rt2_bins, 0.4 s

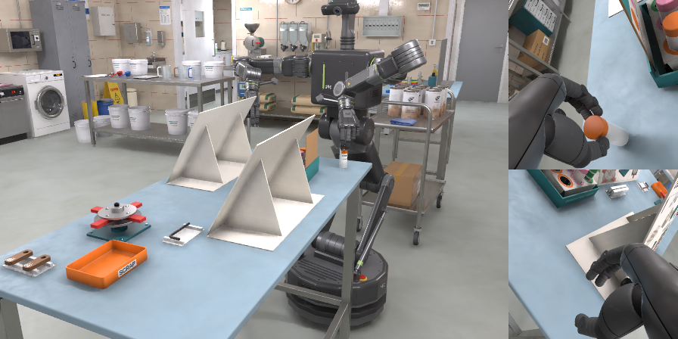R 358 -233 991, 0 0 -100, 78 63 0, 45, tips 15 17 124, 24 78 125, 6 77 125, -10 40 66, -22 39 60. L 328 189 950, 0 0 -100, -77 -64 0, 27, tips 15 -26 124, 24 -68 125, 7 -69 125, -10 -40 66, -22 -39 59. Base. Camera 1825 1023 1380, -72 -62 -30, -65 76 -1

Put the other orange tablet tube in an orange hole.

0 128 128 128 128 128 128 134 128 128 128 128 128 128 128 128 128 128 128 128 128 128 128 128 128 128 128 128 128 235 131 100 116 126 142 123 127 142 121 128 128 125 129 128 126 128 128 128
